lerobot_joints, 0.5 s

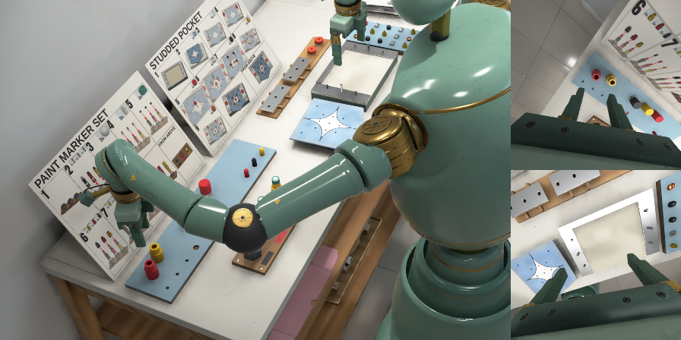R joints 103 54 -90 115 126 -110 96, 466 -242 144, 0 0 -100, 0 -100 0, 110. L joints 80 68 -55 73 124 -128 81, 509 544 159, -1 0 -100, 55 -84 0, 42. Torso joints 250. Base. Camera -441 1212 1379, 48 -54 -69, -81 -58 -11
{"right_j1.pos": 102.6, "right_j2.pos": 54.3, "right_j3.pos": -90.4, "right_j4.pos": 114.8, "right_j5.pos": 126.0, "right_j6.pos": -109.8, "right_j7.pos": 95.9, "right_grip.pos": 100, "left_j1.pos": 80.2, "left_j2.pos": 68.2, "left_j3.pos": -54.9, "left_j4.pos": 73.3, "left_j5.pos": 123.8, "left_j6.pos": -128.3, "left_j7.pos": 80.7, "left_grip.pos": 38, "t1.pos": 249.9, "forward.pos": 0.0, "left.pos": 0.0, "turn_left.pos": 0.0}

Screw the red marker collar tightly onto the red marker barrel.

{"right_j1.pos": 102.5, "right_j2.pos": 54.3, "right_j3.pos": -90.4, "right_j4.pos": 114.8, "right_j5.pos": 126.0, "right_j6.pos": -109.8, "right_j7.pos": 95.9, "right_grip.pos": 100, "left_j1.pos": 73.9, "left_j2.pos": 67.1, "left_j3.pos": -58.0, "left_j4.pos": 70.1, "left_j5.pos": 115.2, "left_j6.pos": -112.9, "left_j7.pos": 104.1, "left_grip.pos": 38, "t1.pos": 249.9, "forward.pos": 0.1, "left.pos": 0.1, "turn_left.pos": 0.0}
